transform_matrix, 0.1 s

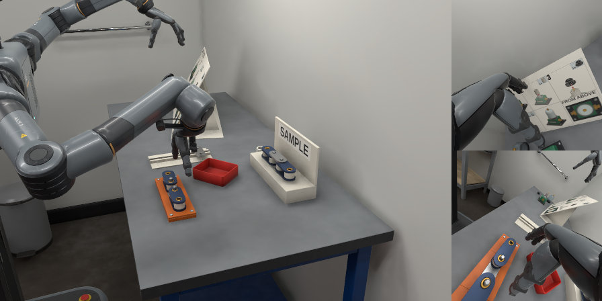R 498 -277 87, -1 2 -100, 3 100 2, 96, tips 17 -10 123, 29 103 124, 6 104 125, -13 40 67. L 592 282 321, 1 0 -100, -100 0 -1, 96, tips 17 13 122, 29 -106 123, 6 -107 125, -18 -107 121. Base. Camera 273 -1265 560, 31 86 -40, 94 -34 -2
right matrix: -0.999 0.034 -0.013 0.498 0.034 0.999 0.017 -0.277 0.014 0.017 -1.000 0.087; gripper: 0.096; thumb: 0.017 -0.010 0.123; index: 0.029 0.103 0.124; middle: 0.006 0.104 0.125; ring: -0.013 0.040 0.067
left matrix: 0.000 -1.000 0.009 0.592 -1.000 0.000 0.000 0.282 0.000 -0.009 -1.000 0.321; gripper: 0.096; thumb: 0.017 0.013 0.122; index: 0.029 -0.106 0.123; middle: 0.006 -0.107 0.125; ring: -0.018 -0.107 0.121
base: 0.000 0.000 0.000

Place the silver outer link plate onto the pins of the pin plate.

right matrix: -0.999 0.034 -0.001 0.522 0.034 0.999 0.021 -0.229 0.002 0.021 -1.000 0.087; index: 0.028 0.103 0.124
left matrix: -0.001 -1.000 0.010 0.592 -1.000 0.001 -0.001 0.282 0.001 -0.010 -1.000 0.322
